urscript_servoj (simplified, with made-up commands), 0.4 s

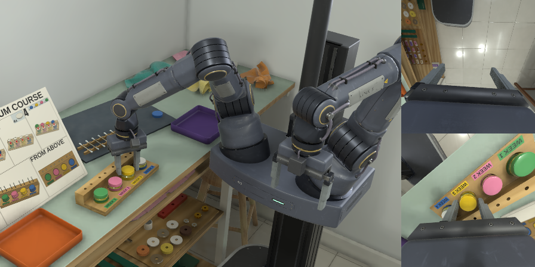R joints -31 56 -84 114 54 53 41, 372 -366 50, 0 0 -100, 91 -41 0, 47. L joints -13 8 1 100 -20 78 19, 396 204 264, 0 0 -100, 0 100 0, 110. Torso joints 504. Base. Camera 1292 570 977, -69 -50 -52, -61 79 5
right: servoj([-0.5494, 0.9776, -1.4638, 1.9913, 0.9396, 0.9174, 0.7180])
right: rq_move(147)
left: servoj([-0.2288, 0.1425, 0.0196, 1.7422, -0.3496, 1.3596, 0.3401])
left: rq_move(0)
set_torso([0.504])
set_base([0.000, 0.000, 0.0000])

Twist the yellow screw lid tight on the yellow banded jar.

right: servoj([-0.5689, 0.8849, -1.4385, 1.9793, 0.8184, 0.8899, 0.4105])
right: rq_move(228)
left: servoj([-0.2279, 0.1440, 0.0189, 1.7463, -0.3502, 1.3541, 0.3405])
set_torso([0.506])
set_base([0.000, 0.000, 0.0002])
